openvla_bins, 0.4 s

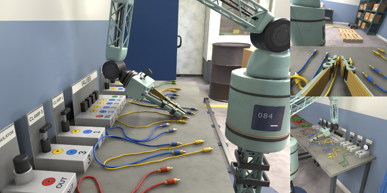R 143 68 992, 82 56 -12, -33 30 -90, 11. Camera 1249, -1 -95 -31

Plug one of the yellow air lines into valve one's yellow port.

118 92 117 129 124 165 0
